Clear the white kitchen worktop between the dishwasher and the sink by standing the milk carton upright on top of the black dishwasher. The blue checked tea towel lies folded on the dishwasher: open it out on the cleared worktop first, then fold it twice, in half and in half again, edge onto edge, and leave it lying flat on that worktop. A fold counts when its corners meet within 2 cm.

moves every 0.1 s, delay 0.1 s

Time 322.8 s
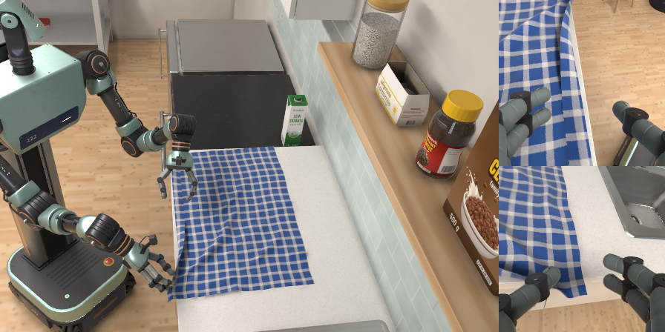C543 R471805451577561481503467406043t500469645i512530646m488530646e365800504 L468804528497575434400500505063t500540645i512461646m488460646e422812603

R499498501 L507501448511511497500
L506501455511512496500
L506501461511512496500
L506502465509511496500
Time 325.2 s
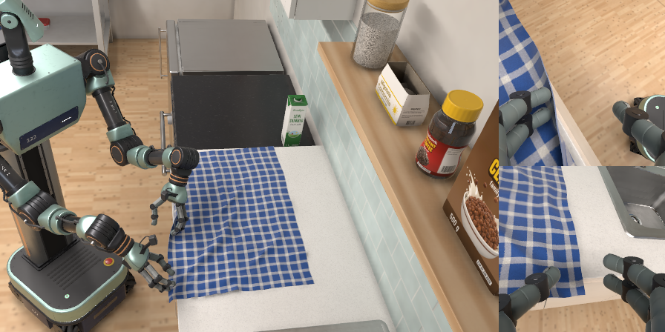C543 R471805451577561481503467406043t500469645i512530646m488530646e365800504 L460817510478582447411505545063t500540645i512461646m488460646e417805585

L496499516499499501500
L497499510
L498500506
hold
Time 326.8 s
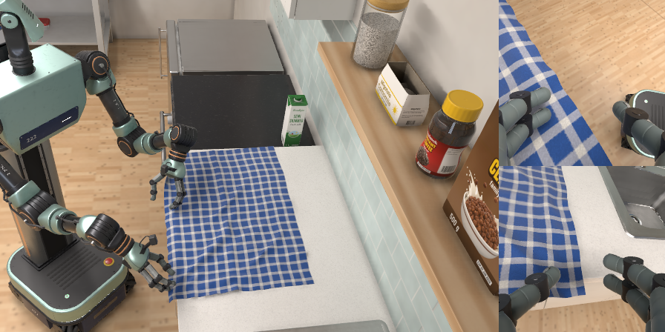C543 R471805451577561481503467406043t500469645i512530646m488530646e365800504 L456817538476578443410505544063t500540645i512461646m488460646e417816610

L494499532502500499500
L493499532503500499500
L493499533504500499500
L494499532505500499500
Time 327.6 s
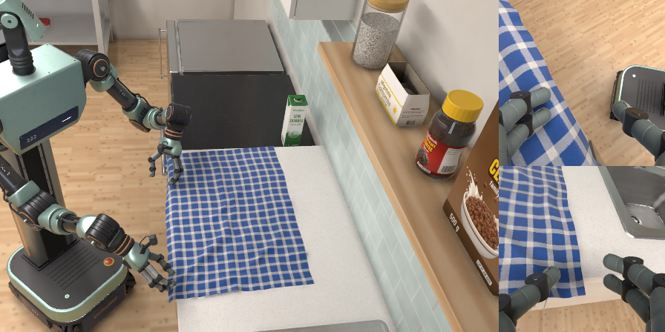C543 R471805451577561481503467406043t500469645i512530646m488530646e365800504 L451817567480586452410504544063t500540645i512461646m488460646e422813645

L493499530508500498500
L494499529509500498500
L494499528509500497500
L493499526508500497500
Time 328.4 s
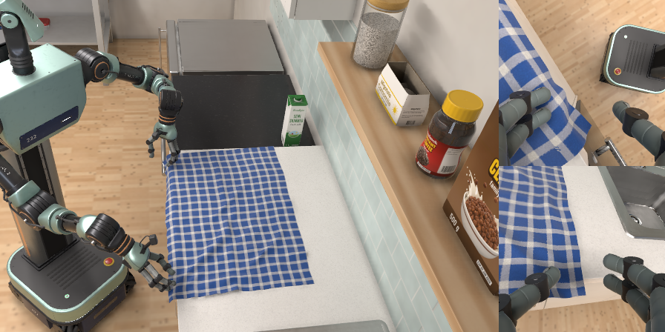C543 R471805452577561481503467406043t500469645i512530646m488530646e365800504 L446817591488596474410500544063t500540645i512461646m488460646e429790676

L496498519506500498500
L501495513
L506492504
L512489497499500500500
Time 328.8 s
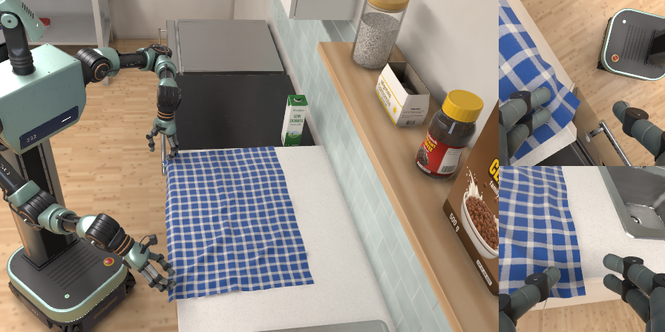C543 R471805452577561481503467406043t500469645i512530646m488530646e365800504 L447816598490598481410499544063t500540645i512461646m488460646e433769686

L515486493497500501500
L515484492496500501500
L512484493496500501500
L509486495496500501500
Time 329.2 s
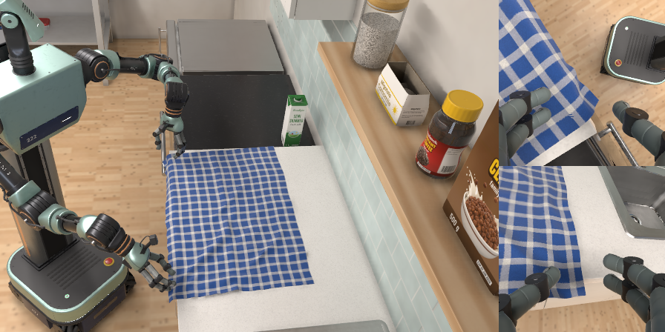C543 R471805452577561481503467406043t500469645i512530646m488530646e365800504 L454810595488596476410500544063t500540645i512461646m488460646e434776681

L505490497
L502495499499500500500
hold
hold
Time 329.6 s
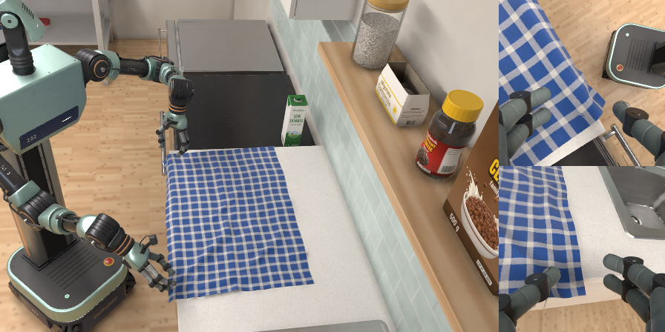C543 R471805452577561481503467406043t500469645i512530646m488530646e365800504 L456807593487596473410500544063t500540645i512461646m488460646e435778678

L498499500
hold
hold
R500500501501500500500 L500500501500497499500
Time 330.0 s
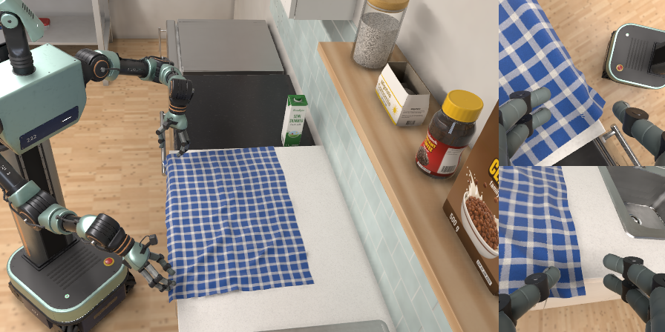C543 R471805452577561481503467406043t500469645i512530646m488530646e365800504 L456807593487595473410500544063t500540645i512461646m488460646e435778678

R501502502502501501500 L501501501500494499500t500494500i500504500m500504500
R503504503503501502500 L502503501500490499500t500497500i500503500m500503500
R505506504504502502500 L504504501500486498500t500492500i500506500m500506500
R507507505505502502500 L505506501500483498500t500482497i500514498m500514498
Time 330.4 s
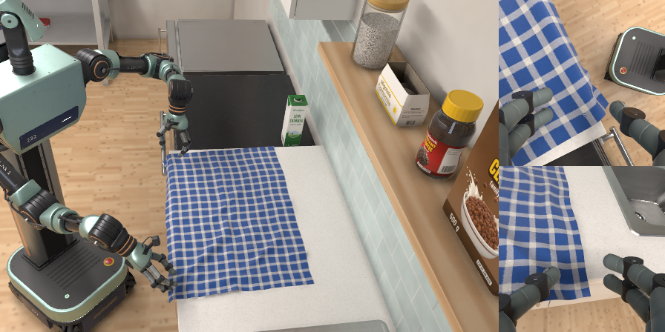C543 R472807453576563482502471404043t500469645i512530646m488530646e366799504 L457808593492596472406502533057t500537645i512463646m488463646e435775680

R508508506505502502500 L505506500500481498500t500496500i500505500m500505500
R508509506505502502500 L506506500500481498500t500497500i500503500m500503500
R507509505505502502500 L506506501500481497500t500505502m500499501
R507508505505502502500 L506507501501481497500
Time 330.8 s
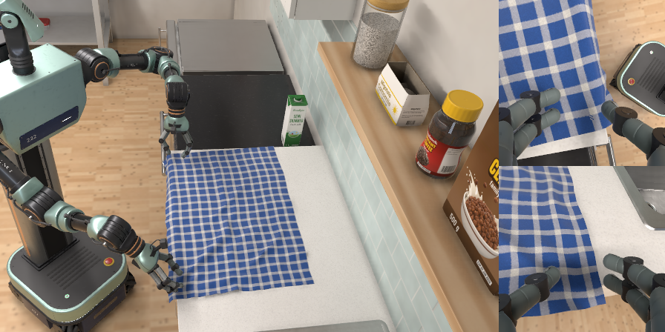C543 R476811455573567485500478402043t500469645i512530646m488530646e369796504 L461812593503596471400504505042t500529645i512470646m488470646e434770684

R506508505505502502500 L505507500500483498500
R505509504504502502500 L504507500500487498500
R503509503503501501500 L502507501501491499500
R501508502 L500507501500495499500
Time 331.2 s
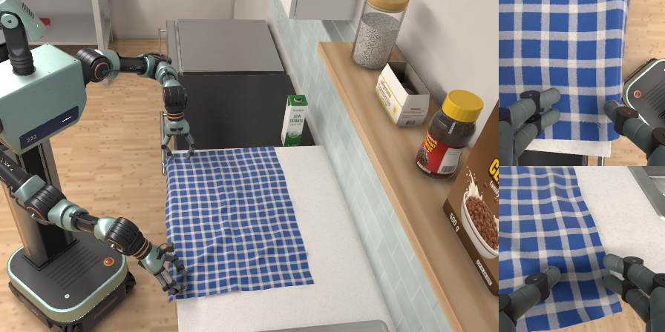C543 R479816457571570487498485401043t500469645i512530646m488530646e371793504 L464815593512596474402507483044t500531646i512470646m488470646e432776682

R499507500 L499507501500498499500
R498505500500500500500 L498505501
R499503500 L499503501
R501502500 L501502501500499500500
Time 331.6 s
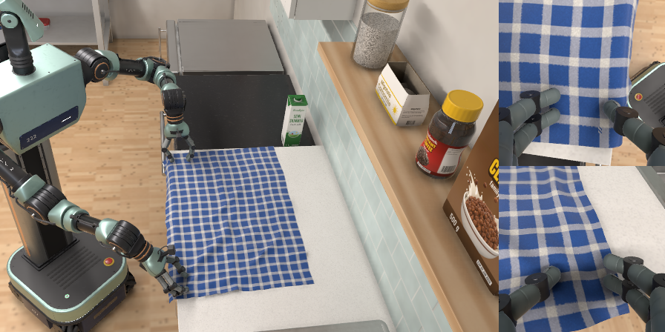C543 R480818457571570488498485401043t500469645i512530646m488530646e371793504 L464818593513596474402508480043t500531646i512470646m488470646e430781681

R504502500500500500500 L504501502500498500500t500501500
R508502501t500499501 L509501502500497499500
R510502501500500499500 L512501502500496499500
R511502501 L512502503500495499500
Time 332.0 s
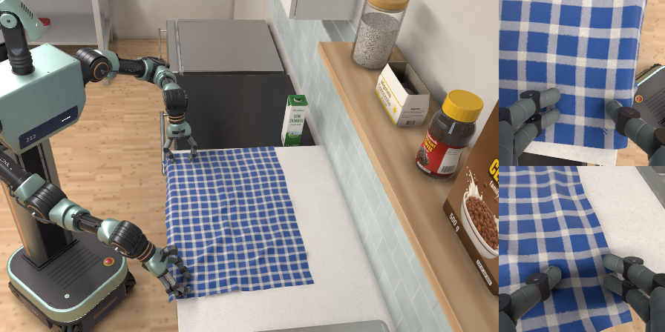C543 R482818458571569488498486401042t500470645i512530646m488530646e372791504 L466818594514596474403508476046t500533646i512470646m488470646e431781681

R511502502499500499500t500498501 L512502503500495499500
R511502502499500499500t500497501 L513501503500495499500t500497499
R510502501 L513502503500496499500
R508502501500500499500 L513501503500496499500t500496500
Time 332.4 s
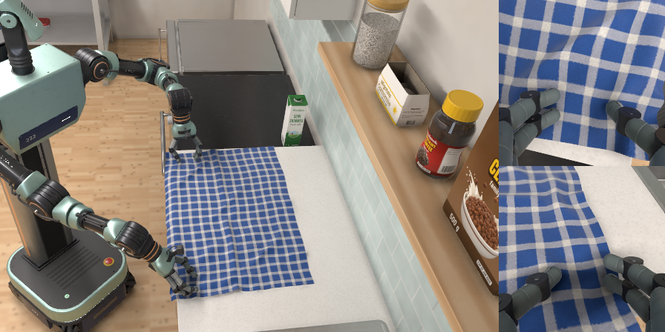C543 R487818458572568488497485401042t500470646i512530646m488530646e375787503 L472818595516595474405507469046t500533645i512470646m488470646e431782680

R506502501 L512501503500495499500t500498500m500501500
R503502501t500497500 L510501502500496499500t500494499i500504499m500504499
L507500501501498499500t500490498i500508499m500508499
R500499501t500497500 L504497501501499499500t500490498i500508499m500508499
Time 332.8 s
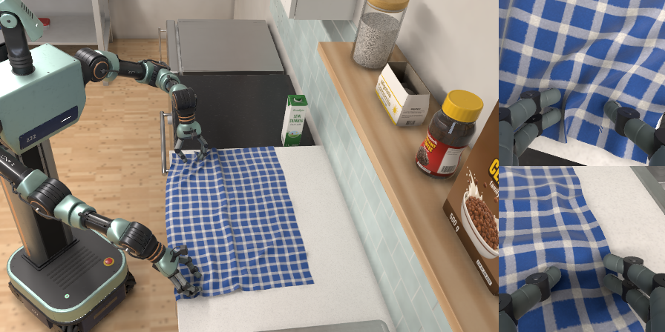C543 R490818458573567488497486401043t500470645i512530646m488530646e377784502 L476818595517595475407507464041t500530645i512472646m488472646e431783678

R499494501 L501493501t500494499
R498487501t500497501 L499486500t500507502i500494501m500494501
R498482500t500500501 L498482500
R498486500t500502500 L497486501
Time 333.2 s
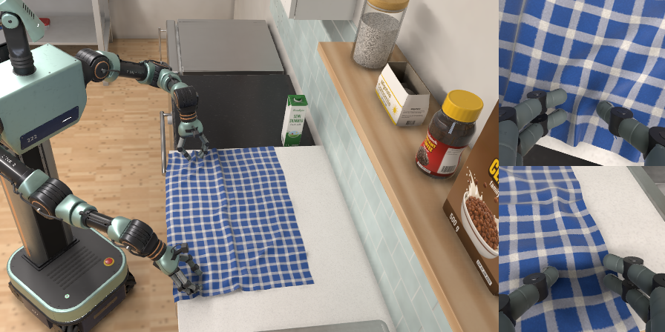C543 R490815458573568488497485401046t500467646i512530646m488530646e377784503 L478815595518595476407508463034t500526644i512475646m488475646e433783678

hold
R499498500
L499499500
hold
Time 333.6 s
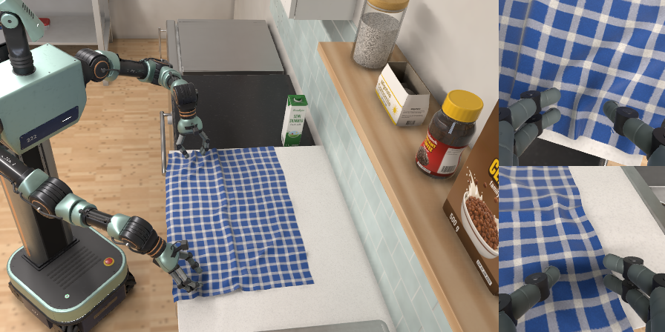C543 R490813458573568488497485401044t500469646i512530646m488530646e377783502 L477812596518595476407508463043t500531645i512471646m488471647e434781678

hold
R498497500 L498497500
R498495500 L498496500
R498495500
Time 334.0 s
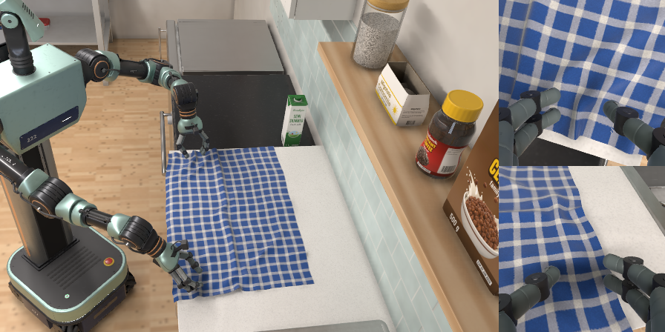C543 R490812458573567488497485401044t500469646i512530646m488530646e377783502 L477812595518595476407508463043t500531645i512470646m488470647e434781678

L499498500
hold
hold
R496500499500499501500t500499500i500502500m500501500 L495499501500498500500
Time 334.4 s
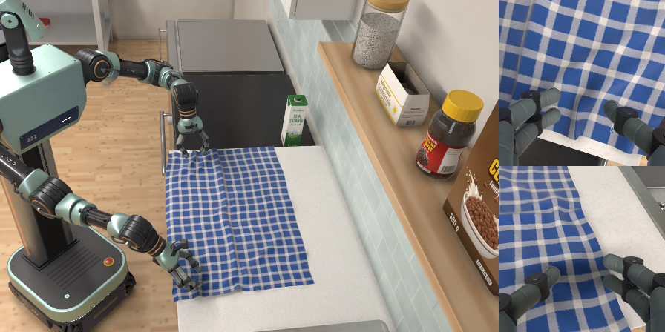C543 R490811458573567488497485401044t500469646i512530646m488530646e377783502 L477812595518595476407508463043t500531645i512470646m488470647e434782677

R494500499500498502500t500498500i500503500m500502500 L492500500500496500500
R490500498501497503500 L487501500500494500500
R488501497501497504500t500498500i500502500m500503500 L483501499499492500500
R486502496501497505500t500498500 L481501499499490499500
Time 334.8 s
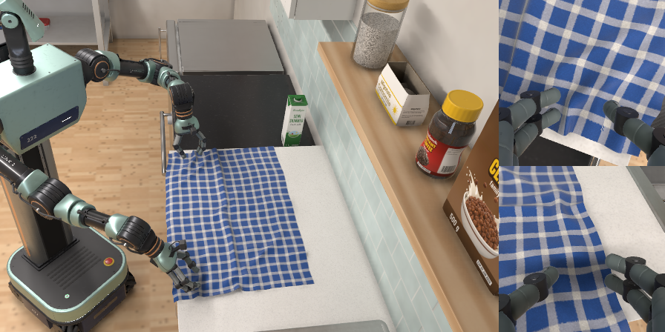C543 R487812458571570491501486401047t500467646i512532646m488531646e377783501 L474812595519595477410508457043t500531645i512470646m488470647e433781678

R485502496501496505500t500498500i500502500m500502500 L479502499499489500500
R486502496501496505500 L479503499499489500500
R487504496501496505500m500501500 L481503499500490500500
R489505497501497504500 L484504500500492500500
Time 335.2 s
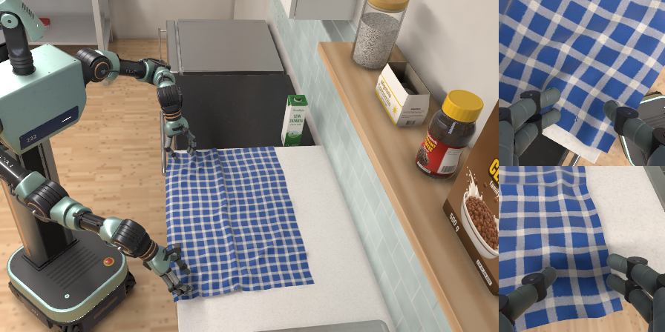C543 R482814456565576496508488401051t500465646i512533646m488533646e376783499 L465814594524595479419508442043t500531645i512470646m488470647e431782680

R491506498501497503500 L488505500500494500500
R494506499 L492507500
R497506499 L496507500500499500500
R498506500500500501500 L498506501
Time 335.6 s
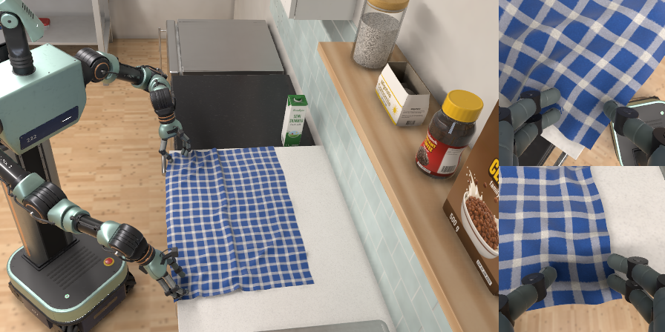C543 R479817456563578499512489401051t500465646i512534646m488534646e375783497 L461817594525595481423507437043t500531645i512470646m488470647e427790677

R499504500 L499503501
hold
Rt500499500
L500500500
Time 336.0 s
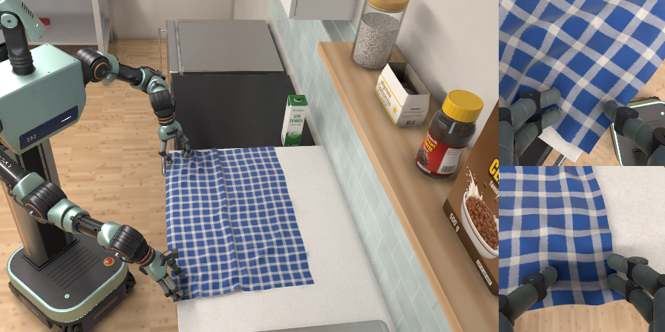C543 R479818456562578499512489401051t500466645i512534646m488534646e375783497 L461818594525595481423507436043t500531645i512470646m488470647e426792676

hold
Rt500501500i500499500m500499500 Lm500501500
R498501500499500500500t500505500i500495500m500495500 Lt500495500i500504500m500505500
R499501501
R499501501498500500500t500505500m500495500 Li500504500m500505500
R499501501t500505500i500496500m500495500 L501500500501500499500t500495500i500504500m500505500
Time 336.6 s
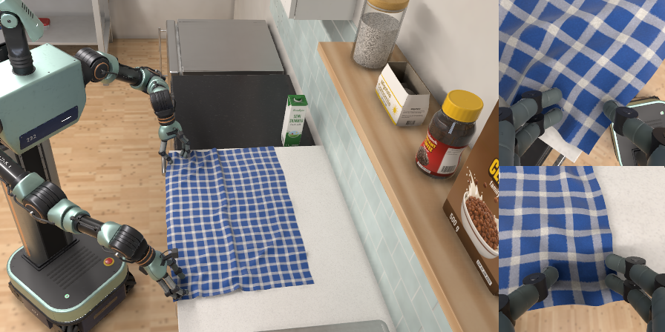C543 R479818456562578499512489401045t500468645i512531646m488530646e375783497 L461818594525595481423507436040t500530646i512473646m488474647e426792676

R499501501498500500500t500505500i500495500m500495500 L501500501501500498500t500494500i500504500m500505500
R499501501498500500500t500505500m500495500 L501500501501499498500i500504500m500505500
R500501501498500500500t500505500i500496500m500495500 L501501501502499498500t500494499i500504500m500505500
R500501501497500499500t500505500i500496500m500495500 L502501500502500498500t500493499i500504500m500505500
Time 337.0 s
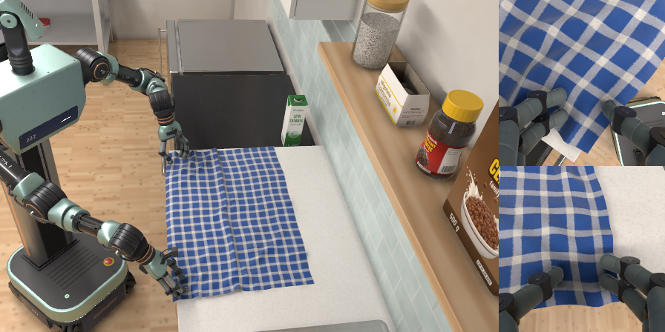C543 R479818456562578497512486402035t500473645i512526646m488525646e375784498 L461818594526595481423508436034t500529646i512477646m488479646e425794675

R500501501497501499500t500505500i500496500m500495500 L502501501502500498500i500504500m500505500
R500501502497501500500t500505500i500496500m500495500 L503501501502499497500i500504500m500505500
R499501502497500500500t500505500i500496500m500495500 Lt500495500i500504500m500505500
R499501501496500500500t500504500i500496500m500495500 Lt500496500i500504500m500505500
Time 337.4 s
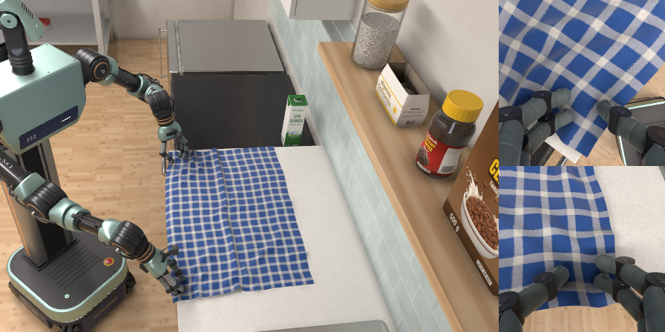C543 R479818457563577493511483402025t500479645i512521646m488519646e374786500 L462818594528595483424511437023t500523645i512482646m488485647e423800670

R499501501495500500500t500504500i500496500m500495500 Lt500496500i500504500m500505500
R499501502495500499500t500504500i500496500m500495500 Lt500495500i500504500m500505500
R499501502496500499500t500504500i500496500m500495500 L500500501i500504500m500505500
R499501501t500504500i500496500m500495500 Lt500496500i500504500m500505500
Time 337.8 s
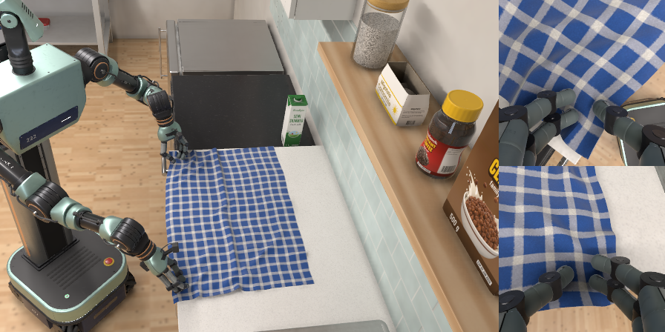C543 R479818457564576489511477403014t500484645i512517646m488514647e374789503 L462818594529594484424512436014t500519645i512486646m488490647e423801669

R499501501499500500500t500504500i500496500m500495500 L500500500t500495500i500504500m500505500
Rt500504500i500496500m500495500 Lt500495500i500504500m500506500
R499501502t500504500i500496500m500494499 Lt500495500i500504500
Rt500504500i500496500m500493499 Lt500495500i500504500m500506499
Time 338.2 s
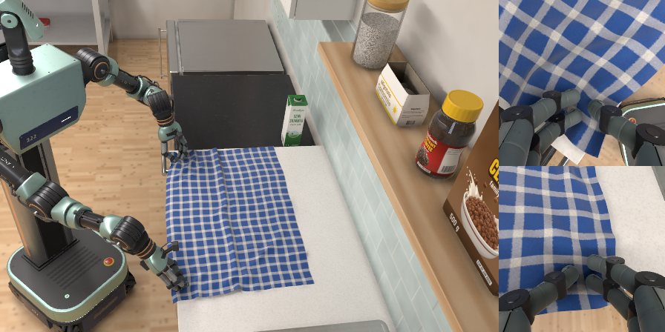C543 R479818458564576487511474404006t500489645i512512646m488511647e374790504 L462818594529594484424513436005t500514645i512491646m488493647e423801669

R499501502t500504500i500496500m500493499 Lt500495500i500505500m500506499
R499500501t500504500i500496500m500493499 L499500499t500495500i500505500
R499499501t500504500i500496500m500493499 L499499499t500495500i500505500
R499499501t500504500i500495500m500493499 L499498500t500495500i500504500
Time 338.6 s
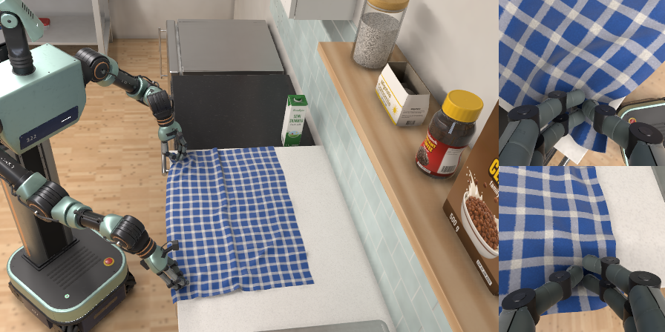C543 R479818458564576487511474404000t500493645i512508646m488507648e374790504 L462818594529594484424513436000t500508646i512496647m488497647e423801669

R499497501t500504500i500495500 L498496500t500494500
R499494501500500500500t500504500i500495500 L498493500t500492496i500506497m500507497
R499491500t500502499i500498499 L499491500t500480489i500516492m500516492
R498488500t500515492i500489494m500486493 L499489501t500471480i500525486m500524486
